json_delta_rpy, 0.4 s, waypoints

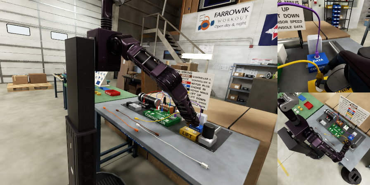R 464 -389 84, 34 54 -77, 84 -54 0, 3, tips 13 28 104, 13 49 105, 6 38 52, -8 36 47, -18 35 43. Base. Camera -326 -779 463, 63 74 -24, 77 -63 8

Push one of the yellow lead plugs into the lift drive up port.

{"arm": {"position": {"x": 2.1, "y": 2.4, "z": -8.3}, "rotation": {"roll": -3.3, "pitch": -5.6, "yaw": 0.0}, "grip": 0.00, "thumb": {"thumb_x": 1.3, "thumb_y": 7.9, "thumb_z": -2.3}, "index": {"index_x": 1.9, "index_y": -8.3, "index_z": -2.9}, "middle": {"middle_x": 0.0, "middle_y": 0.0, "middle_z": 0.4}, "ring": {"ring_x": -0.1, "ring_y": 0.2, "ring_z": -0.2}, "little": {"little_x": 0.3, "little_y": 0.0, "little_z": 0.0}}}
